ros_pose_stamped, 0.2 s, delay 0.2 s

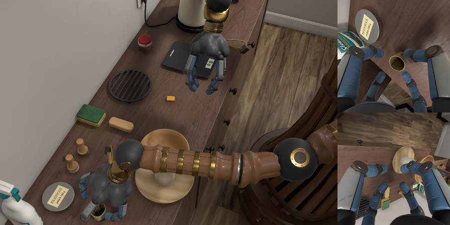R 572 -135 1059, 34 43 -84, 92 3 38, 52, tips 0 -36 179, 36 0 179, 0 36 179, -36 0 179. L 1014 56 900, 43 -9 -90, -76 -57 -31, 73, tips 0 46 179, 46 0 179, 0 -46 179, -46 0 179. Camera 996 584 1981, -24 -57 -79, -92 39 0
right_pose: {position: {x: 0.5723, y: -0.1350, z: 1.0586}, orientation: {x: -0.636, y: -0.717, z: -0.285, w: 0.018}}
right_gripper: {position: 0.0517}
right_thumb: {thumb_x: 0.0000, thumb_y: -0.0357, thumb_z: 0.1790}
right_index: {index_x: 0.0358, index_y: 0.0002, index_z: 0.1787}
right_middle: {middle_x: 0.0000, middle_y: 0.0356, middle_z: 0.1787}
right_ring: {ring_x: -0.0359, ring_y: -0.0002, ring_z: 0.1788}
left_pose: {position: {x: 1.0145, y: 0.0562, z: 0.9003}, orientation: {x: -0.859, y: 0.460, z: -0.216, w: 0.064}}
left_gripper: {position: 0.0727}
left_thumb: {thumb_x: 0.0000, thumb_y: 0.0462, thumb_z: 0.1785}
left_index: {index_x: 0.0460, index_y: 0.0000, index_z: 0.1786}
left_middle: {middle_x: 0.0000, middle_y: -0.0460, middle_z: 0.1785}
left_ring: {ring_x: -0.0462, ring_y: 0.0000, ring_z: 0.1790}

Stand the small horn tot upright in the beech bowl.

right_pose: {position: {x: 0.5722, y: -0.1346, z: 1.0587}, orientation: {x: -0.636, y: -0.717, z: -0.284, w: 0.018}}
right_gripper: {position: 0.0520}
right_thumb: {thumb_x: 0.0000, thumb_y: -0.0358, thumb_z: 0.1790}
right_index: {index_x: 0.0357, index_y: 0.0002, index_z: 0.1787}
right_middle: {middle_x: 0.0002, middle_y: 0.0365, middle_z: 0.1788}
right_ring: {ring_x: -0.0367, ring_y: 0.0000, ring_z: 0.1791}
left_pose: {position: {x: 1.0138, y: 0.0581, z: 0.8674}, orientation: {x: -0.862, y: 0.456, z: -0.214, w: 0.064}}
left_gripper: {position: 0.0730}
left_thumb: {thumb_x: 0.0000, thumb_y: 0.0465, thumb_z: 0.1786}
left_index: {index_x: 0.0464, index_y: 0.0000, index_z: 0.1787}
left_middle: {middle_x: 0.0000, middle_y: -0.0464, middle_z: 0.1787}
left_ring: {ring_x: -0.0463, ring_y: 0.0000, ring_z: 0.1786}
